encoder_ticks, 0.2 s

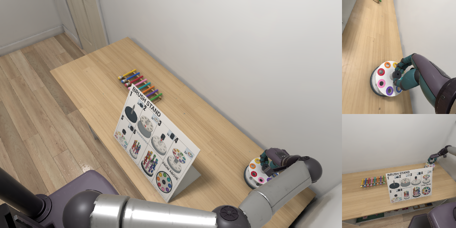R joints 46 84 63 44 -29 66 -79, 685 -181 944, -1 0 -100, 49 87 0, 19, tips 14 28 124, 24 63 125, 6 62 125, -10 40 63, -21 39 57. Torso joints 780. Base. Camera 114 -273 1836, 39 48 -79, 78 -63 0
2568,3002,2770,2545,1723,2799,1144,19,14,28,124,24,63,125,6,62,125,-10,40,63,-21,39,57,780,0,0,2048

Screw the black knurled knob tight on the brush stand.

2636,2921,2702,2756,1705,2520,1443,4,17,48,117,22,55,122,6,51,120,-10,40,61,-20,40,54,781,0,0,2048
